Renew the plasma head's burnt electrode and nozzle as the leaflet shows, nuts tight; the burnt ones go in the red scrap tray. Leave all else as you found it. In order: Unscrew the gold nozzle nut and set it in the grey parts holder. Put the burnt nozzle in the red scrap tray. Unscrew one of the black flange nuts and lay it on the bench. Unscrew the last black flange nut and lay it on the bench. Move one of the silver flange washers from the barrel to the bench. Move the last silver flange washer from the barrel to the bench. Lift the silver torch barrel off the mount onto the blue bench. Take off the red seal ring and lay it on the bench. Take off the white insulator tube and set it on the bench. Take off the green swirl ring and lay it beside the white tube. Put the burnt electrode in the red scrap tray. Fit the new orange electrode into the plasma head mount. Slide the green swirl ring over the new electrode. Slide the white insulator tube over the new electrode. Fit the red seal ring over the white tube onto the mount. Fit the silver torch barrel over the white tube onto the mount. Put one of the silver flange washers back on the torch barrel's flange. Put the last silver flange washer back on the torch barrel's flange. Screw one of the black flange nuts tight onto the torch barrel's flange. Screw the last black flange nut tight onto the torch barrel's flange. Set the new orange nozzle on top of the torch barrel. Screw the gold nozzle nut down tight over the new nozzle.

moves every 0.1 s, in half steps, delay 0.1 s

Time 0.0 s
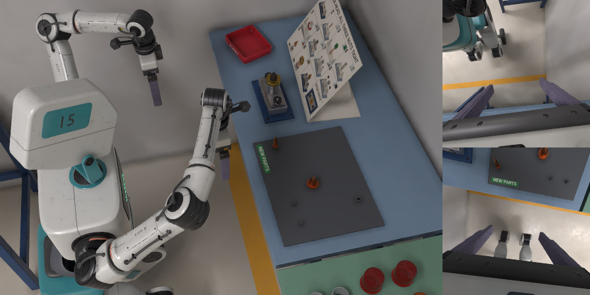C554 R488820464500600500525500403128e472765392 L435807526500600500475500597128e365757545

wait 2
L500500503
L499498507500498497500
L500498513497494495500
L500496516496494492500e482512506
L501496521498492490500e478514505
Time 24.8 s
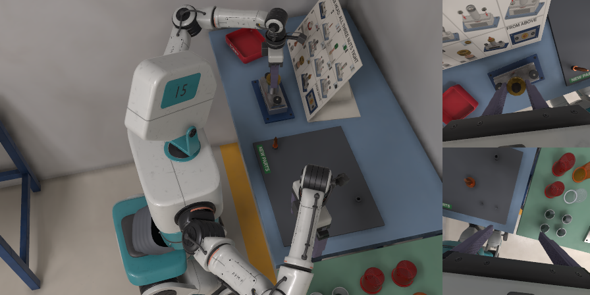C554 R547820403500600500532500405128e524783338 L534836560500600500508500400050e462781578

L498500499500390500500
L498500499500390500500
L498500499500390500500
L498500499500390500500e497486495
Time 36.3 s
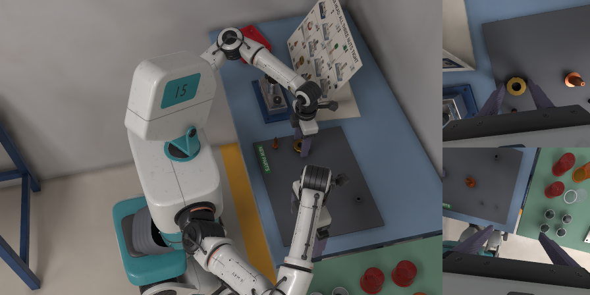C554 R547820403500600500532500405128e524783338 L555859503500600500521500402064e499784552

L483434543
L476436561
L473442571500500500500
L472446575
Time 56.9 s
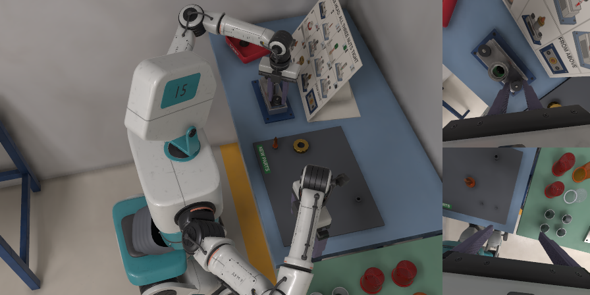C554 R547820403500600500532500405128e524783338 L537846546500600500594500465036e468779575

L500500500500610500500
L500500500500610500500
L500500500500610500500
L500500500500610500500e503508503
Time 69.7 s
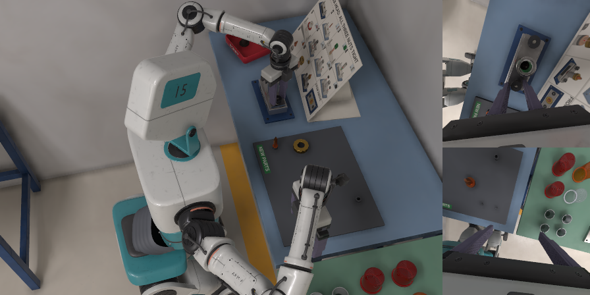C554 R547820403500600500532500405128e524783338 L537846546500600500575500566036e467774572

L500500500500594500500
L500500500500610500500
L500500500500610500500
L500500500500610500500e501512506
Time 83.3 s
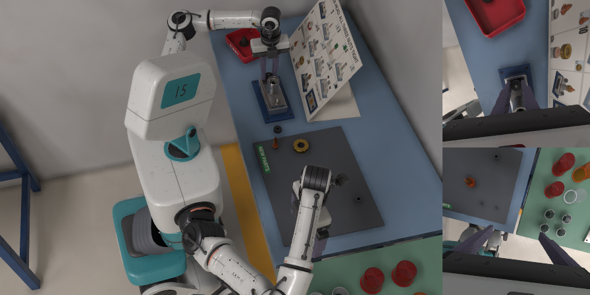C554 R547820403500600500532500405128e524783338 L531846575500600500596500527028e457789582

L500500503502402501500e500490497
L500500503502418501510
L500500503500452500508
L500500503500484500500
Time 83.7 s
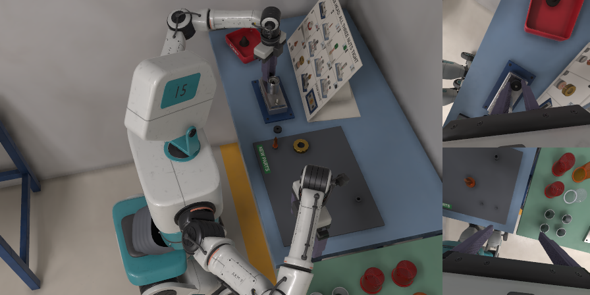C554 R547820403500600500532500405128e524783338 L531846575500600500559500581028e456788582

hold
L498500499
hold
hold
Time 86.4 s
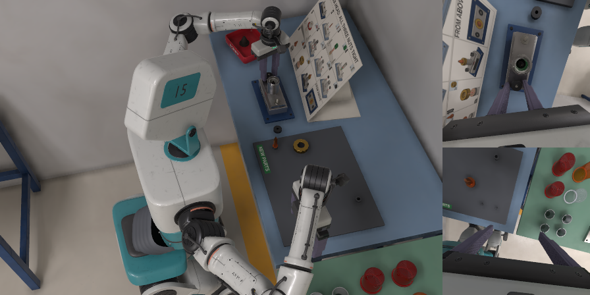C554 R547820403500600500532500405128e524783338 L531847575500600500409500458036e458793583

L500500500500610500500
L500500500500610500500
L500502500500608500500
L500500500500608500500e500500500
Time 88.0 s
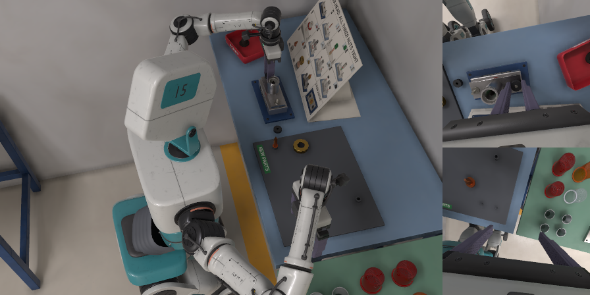C554 R547820403500600500532500405128e524783338 L531847575500600500481500598028e458795583

L500500500500392500500
L500500500502390501500
L500500500502390501500
L500500500500390500500
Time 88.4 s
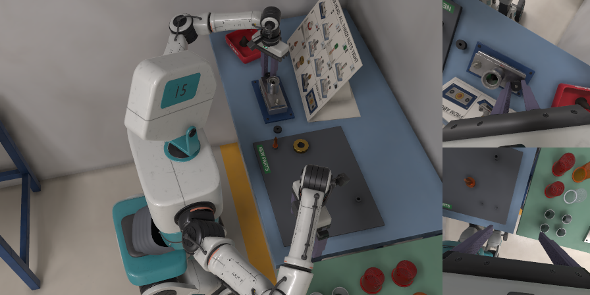C554 R547820403500600500532500405128e524783338 L531847575500600500425500567028e458794583

L500500500500390500500e498492499
L500500500500390500500
L502500501500390500500
L502500501500390500500
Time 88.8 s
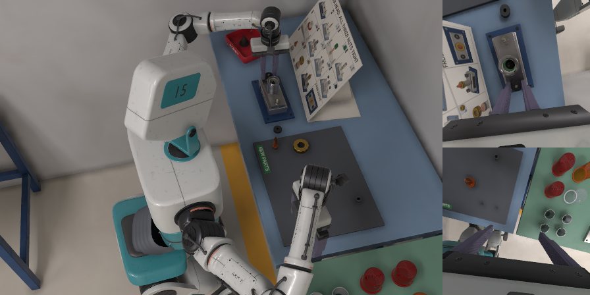C554 R547820403500600500532500405128e524783338 L531847575500600500402500479028e457793583

L502500501500390500500
L502500501500390500500e498492499
L502500501500390500500
L502500501500390500500
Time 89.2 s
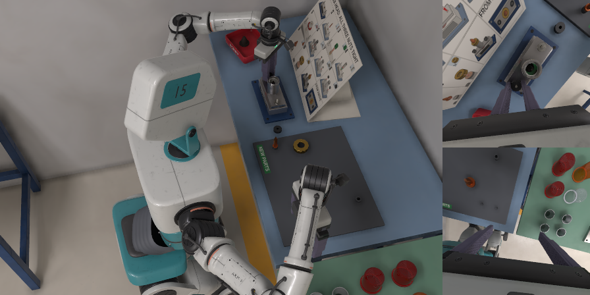C554 R547820403500600500532500405128e524783338 L531847575500600500441500419028e457793583

L502500501500390500500
L502500501500390500500e500490497
L502500501500390500500
L502500501500390500500
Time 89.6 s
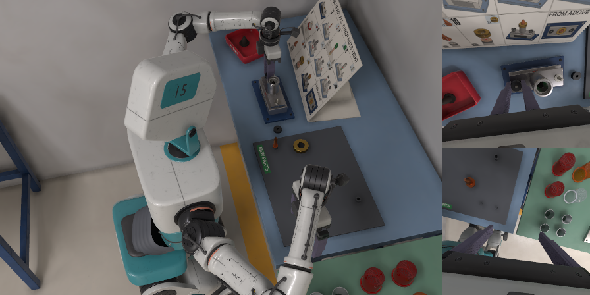C554 R547820403500600500532500405128e524783338 L531846575500600500530500405028e457791582

L502500501500390500500
L502500501500390500500
L502500501500390500500e498492499
L502500501500390500500
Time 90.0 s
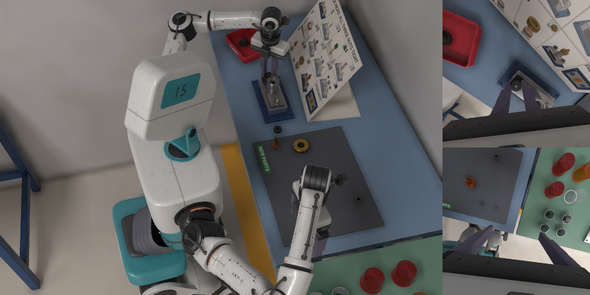C554 R547820403500600500532500405128e524783338 L531846575500600500586500449028e457791582

L502500501500390500500
L502500501500390500500e497490497
L502500501500390500500
L502500501500396500500
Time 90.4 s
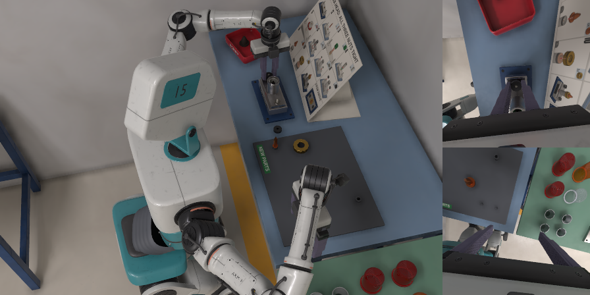C554 R547820403500600500532500405128e524783338 L531846575500600500592500539028e457789582

L502500501500424500500
L500500503500458500510
L500500503500482500508
hold
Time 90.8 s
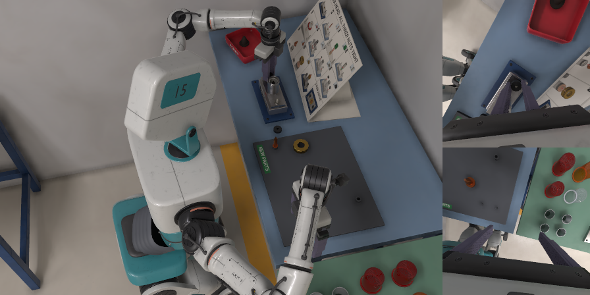C554 R547820403500600500532500405128e524783338 L531846575500600500556500583028e457788582

L500500500
hold
hold
hold
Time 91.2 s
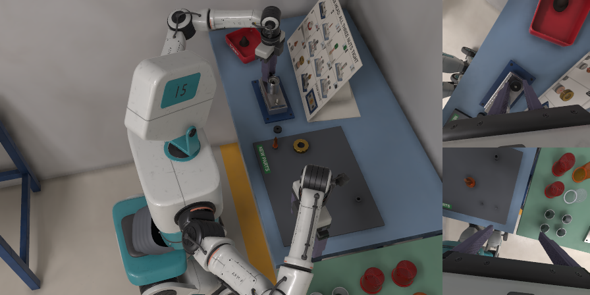C554 R547820403500600500532500405128e524783338 L531846575500600500554500584036e457788582

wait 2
L500500500500546500500
L500500500500592500500
L500500500500608500500e500502500
L500500500500610500500
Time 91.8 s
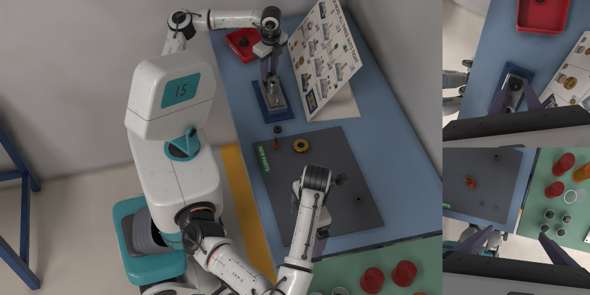C554 R547820403500600500532500405128e524783338 L531846575500600500573500569036e457789582

L500500500500610500500
L500500500500610500500
L500500500500610500500e499504502
L500500500500610500500
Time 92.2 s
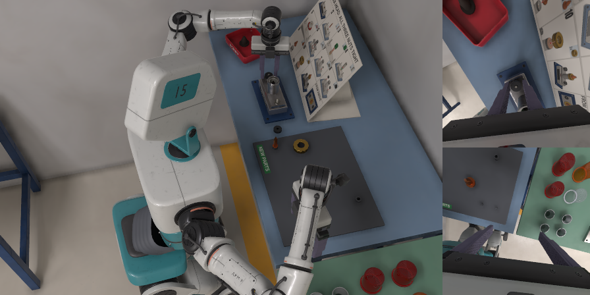C554 R547820403500600500532500405128e524783338 L531846575500600500600500493036e457790582

L500500500500610500500
L500500500500610500500
L500500500500610500500e497500500
L500500500498610499500
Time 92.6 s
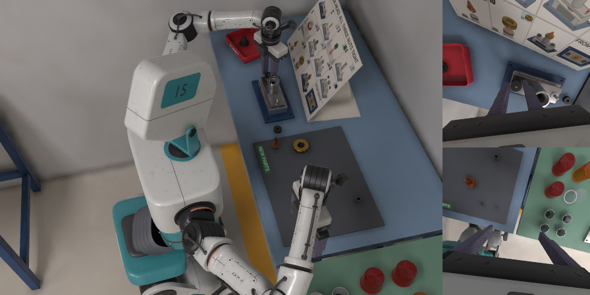C554 R547820403500600500532500405128e524783338 L531846575500600500553500415036e458791582

L500500500498610499500
L499502502500608500500
L500500500500608500500
L500500500500610500500e500500500
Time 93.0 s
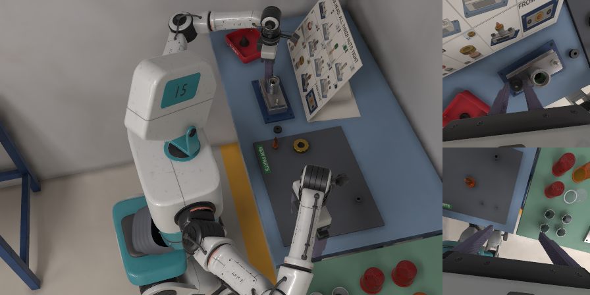C554 R547820403500600500532500405128e524783338 L531846575500600500473500404036e457792583

L500500500500610500500
L500500500500610500500
L500500500500610500500
L500500500500610500500
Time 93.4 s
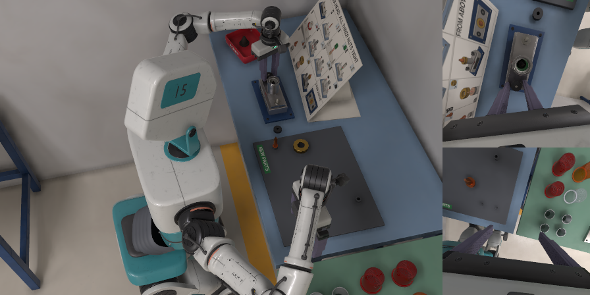C554 R547820403500600500532500405128e524783338 L531846575500600500410500456036e458793583

L500500500500610500500e500500500
L500500500500610500500
L500500500500610500500
L500500500500610500500
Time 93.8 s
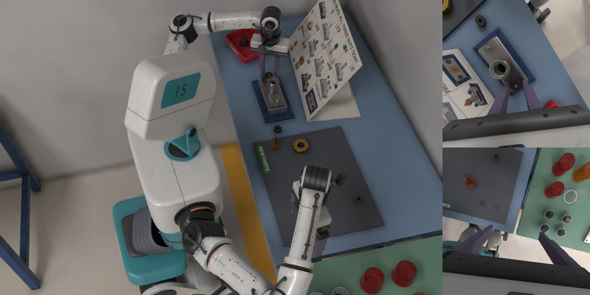C554 R547820403500600500532500405128e524783338 L531846575500600500407500537036e458794583

L500500500500608500500e500500500
L500500500500602500500
L500500500500572500500
L500500500500538500464
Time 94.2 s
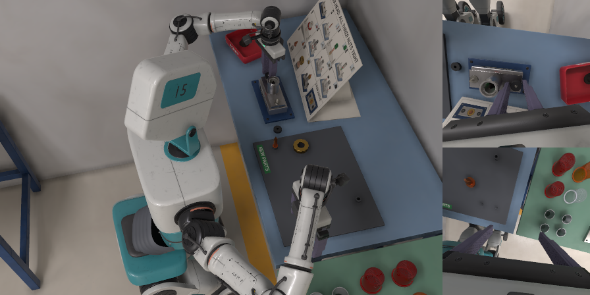C554 R547820403500600500532500405128e524783338 L531846575500600500463500593036e458795583

L500500500500514500500
hold
hold
hold
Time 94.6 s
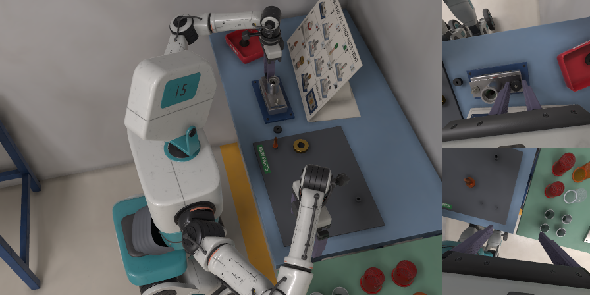C554 R547820403500600500532500405128e524783338 L531846575500600500479500598028e458795583

hold
L502500501500492500500
L502500501500454500500
L502500501500412500500
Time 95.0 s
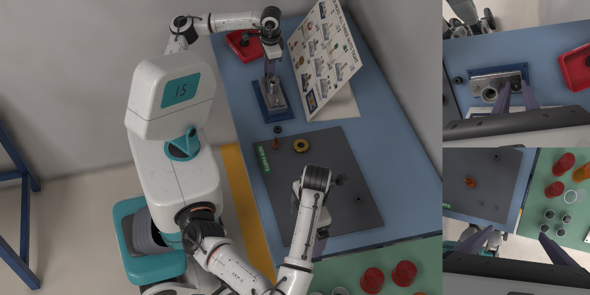C554 R547820403500600500532500405128e524783338 L531846575500600500472500596028e458795583

L502500501500394500500e498492499
L502500501502390501500
L502500501502388501500
L500500500500388500500
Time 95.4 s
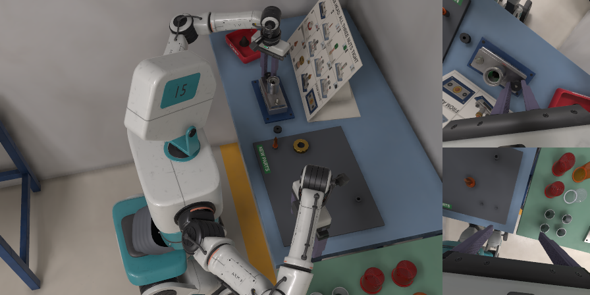C554 R547820403500600500532500405128e524783338 L531846575500600500418500557028e458794583

L500500500500388500500e498492499
L502500501500390500500
L502500501500390500500
L502500501500390500500
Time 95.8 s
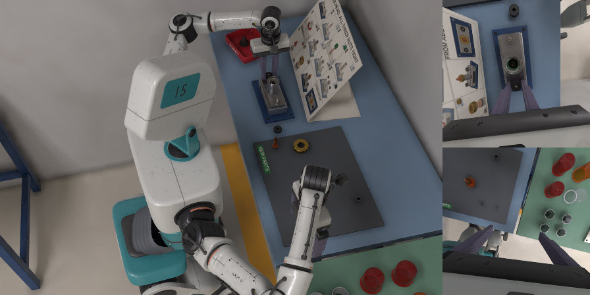C554 R547820403500600500532500405128e524783338 L531846575500600500406500467028e458793583

L502500501502390501500
L502500501502390501500e500490497
L502500501500390500500
L502500501500390500500
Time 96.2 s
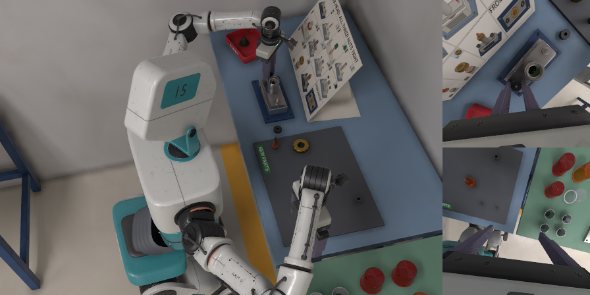C554 R547820403500600500532500405128e524783338 L531846575500600500461500408028e457792582

L502500501500390500500
L502500501500390500500
L502500501500390500500e498490499
L502500501500390500500
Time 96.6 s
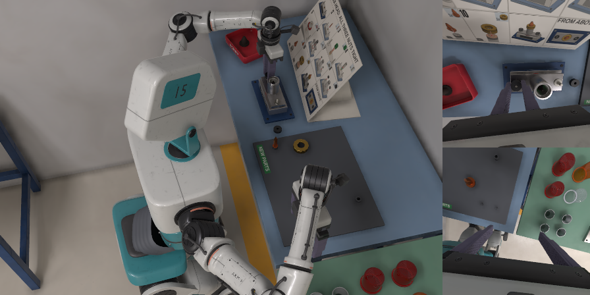C554 R547820403500600500532500405128e524783338 L531846575500600500532500405028e457792582

L502500501500390500500
L502500501500390500500
L502500501500390500500
L502500501500390500500e497490497
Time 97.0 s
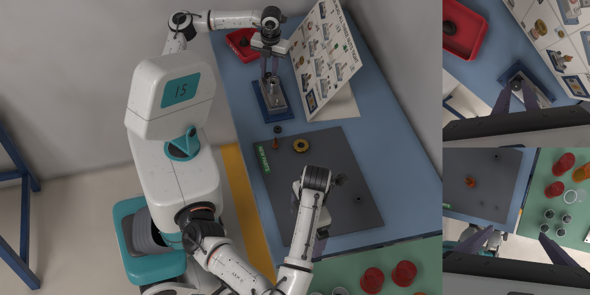C554 R547820403500600500532500405128e524783338 L531846575500600500592500460028e457790582

L502500501502390501500
L502500501502390501500
L502500501500390500500
L502500501500396500500
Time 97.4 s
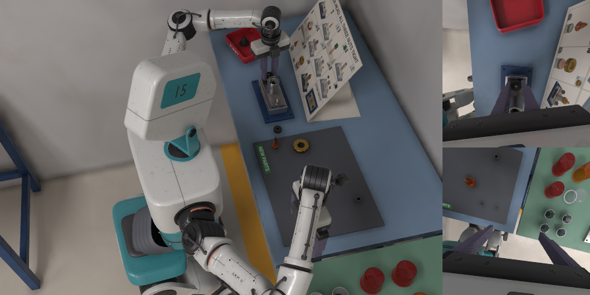C554 R547820403500600500532500405128e524783338 L531846575500600500591500541027e457789582

L502500501500428500500
L502500501500462500510e500490497
L502500501500486500508
hold
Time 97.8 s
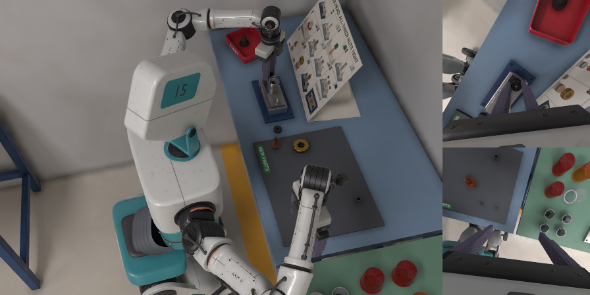C554 R547820403500600500532500405128e524783338 L531846575500600500556500583027e457788582

hold
L498500499502500501500
hold
L500500500500500500500
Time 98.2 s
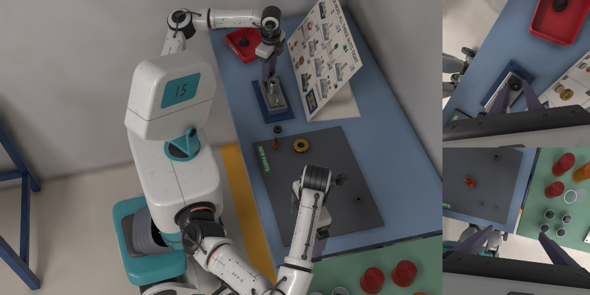C554 R547820403500600500532500405128e524783338 L531846575500600500554500584035e457787581

hold
hold
L500500500500546500500
L500500500500592500500
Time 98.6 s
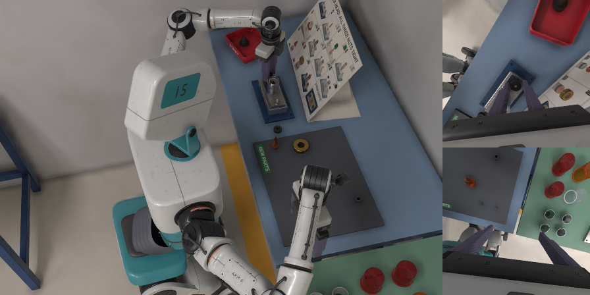C554 R547820403500600500532500405128e524783338 L531846575500600500558500581035e457787581

L500500500500608500500
L500500500500610500500
L500500500500610500500
L500500500500610500500e500500500
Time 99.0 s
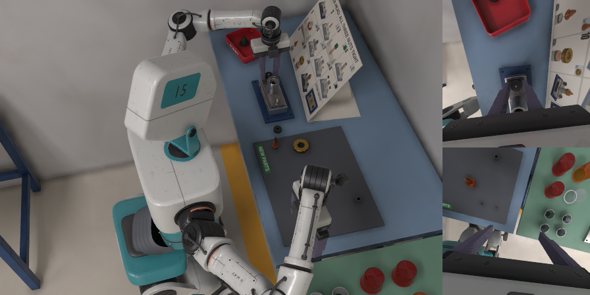C554 R547820403500600500532500405128e524783338 L531846575500600500599500513035e457789582

L500500500500610500500
L500500500500610500500
L500502500500610500500
L500500500500610500500
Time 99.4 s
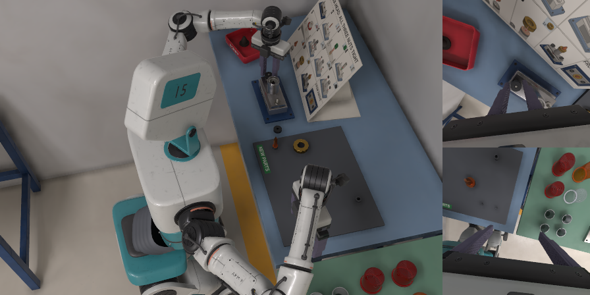C554 R547820403500600500532500405128e524783338 L531846575500600500576500435035e457790582

L500500500500610500500e497500500
L500500500498610499500
L500500500498610499500
L499500502500610500500
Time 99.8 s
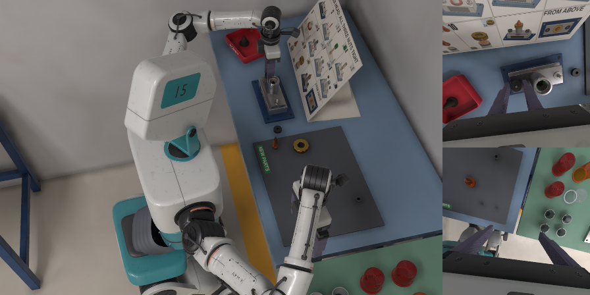C554 R547820403500600500532500405128e524783338 L531846575500600500503500400035e457791582

L500500500500610500500
L500500500500608500500e500500500
L500500500500608500500
L500498500500610500500
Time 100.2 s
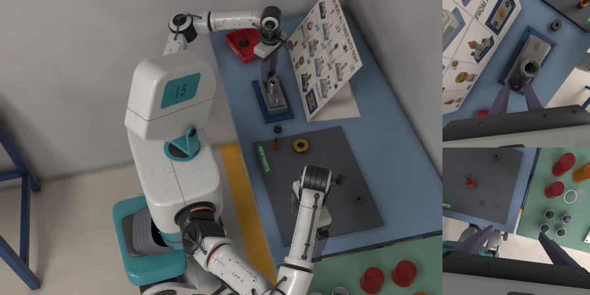C554 R547820403500600500532500405128e524783338 L531846575500600500429500430035e457792583

L500502500500610500500
L500500500500610500500
L500500500500610500500e500500500
L500500500500610500500
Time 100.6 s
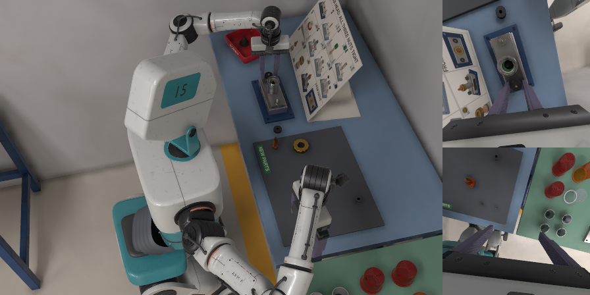C554 R547820403500600500532500405128e524783338 L531846575500600500400500506035e458794583

L500500500500610500500
L500500500500610500500
L500500500500610500500e500500500
L500500500500602500500
